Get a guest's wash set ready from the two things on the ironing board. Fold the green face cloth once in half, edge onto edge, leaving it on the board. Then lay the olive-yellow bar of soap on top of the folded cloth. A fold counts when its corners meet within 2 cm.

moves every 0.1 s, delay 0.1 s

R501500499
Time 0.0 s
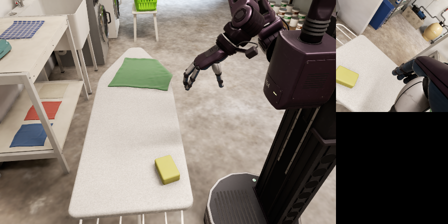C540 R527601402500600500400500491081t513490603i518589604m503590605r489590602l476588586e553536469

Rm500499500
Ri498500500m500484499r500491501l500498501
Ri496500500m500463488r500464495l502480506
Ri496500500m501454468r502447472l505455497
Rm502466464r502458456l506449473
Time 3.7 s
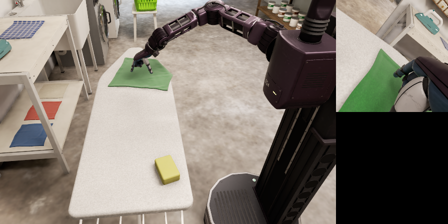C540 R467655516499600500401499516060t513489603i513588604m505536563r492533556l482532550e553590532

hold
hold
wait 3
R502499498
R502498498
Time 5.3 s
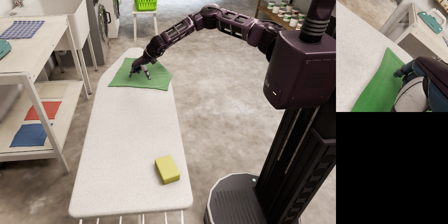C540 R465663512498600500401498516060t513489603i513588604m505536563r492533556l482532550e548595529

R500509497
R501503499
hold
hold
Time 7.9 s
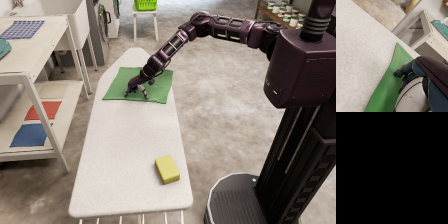C540 R463671482498600501401498513061t512488603i513588604m505536563r492533556l482532550e537598516

R498503460500499501500i500505498
R498503460
R498503460500499500500i500504498
R498503460
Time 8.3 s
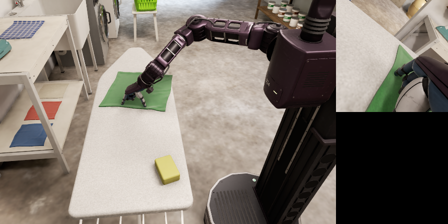C540 R462671467498600500401498512063t512488603i513591603m505536563r492533556l482532550e532599508

R498502461500499501500t507504501i500501499
R498502460
R498502461500499501500i500502499
R498503460500498501500t506504501
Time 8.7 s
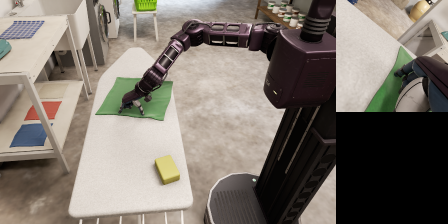C540 R461671455498600500401498510061t513489603i513589604m505536563r492533556l482532550e527600498

R498503462
R499503466t506503500
R499503472
R500503482t506502500
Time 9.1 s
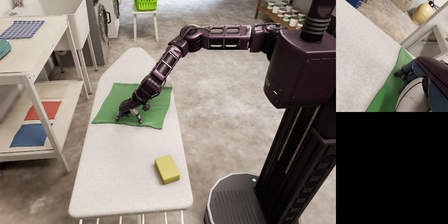C540 R460671440498600500400498508059t512491603i513589604m505536563r492533556l482532550e524602487

R500503491500500501500t505502500
Rt504502500
Ri501503498
Rt504502500
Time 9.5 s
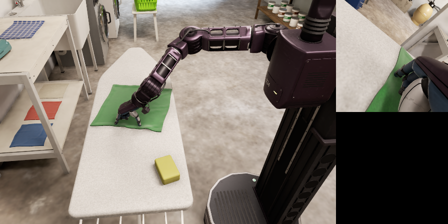C540 R460671437498600500400498508059t512491602i513589604m505536563r492533556l482532550e524602484

Rt502502501i501504498
Rt504502501i501504498
Rt502502501i501505498
Rt505502500
Rt502502500
Rt505502500i500503498
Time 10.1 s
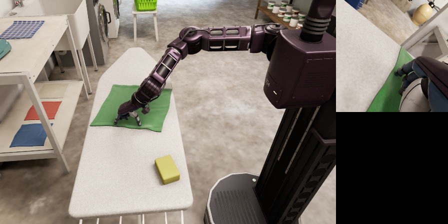C540 R460671437498600500400498508060t511491602i513591603m505536563r492533556l482532550e524602484

R501499498t502515503i499489501
R501492498t502517503i500487502
R504483498i500487501
R510474499t501509501i500485501e501480511
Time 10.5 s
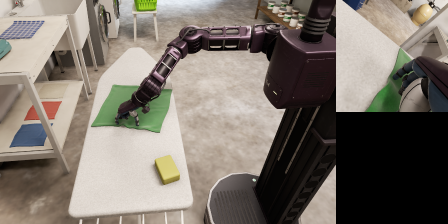C540 R460670437498600500400498508046t512500604i513582605m505536563r492533556l482532550e524602484

R518471500500496500500t500509500i500485501e504476517
R523476500500490500500t500509499i500487500
R524485500500485500500t501520497i501489499m500500499r500501498l500501499
R521493500500482500500t500499500i500497500r500501499l500501500
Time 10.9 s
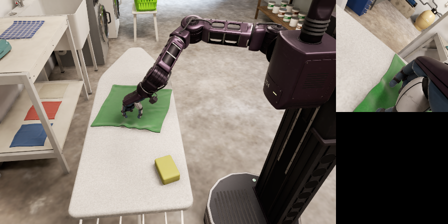C540 R467659437497600500400497500022t513515604i513563605m505536563r492533556l482532550e525594490

R518497500500481499500t500503500i500493499
R517498499500481499500t499495501i499501500
R517498499500481499500m500500501
R517498499500480500500t500498500
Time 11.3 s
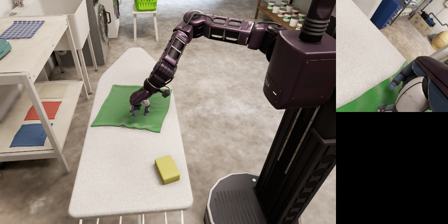C540 R473658437498600499403498477016t513519604i513558605m505536562r492534555l482533550e528592499

R516499499500480500500
R516499500500481500500
R516498500500481500500
R517498499500481500500
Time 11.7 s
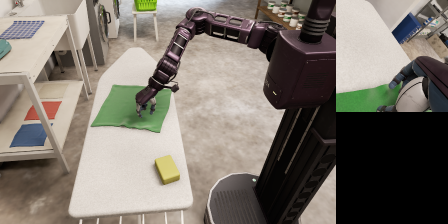C540 R480658437498600499414498448019t513517604i513561605m505536563r492534555l482533550e530590505

R516498499500482499500
R516499499500482499500
R514499500500484500500
R510499500500489500500
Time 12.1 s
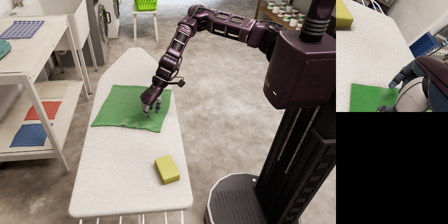C540 R486657437499600498430498428019t513517604i513561605m505536563r492534555l482533550e533588508

R507499499500493500500e501494500
Re500496499
hold
hold
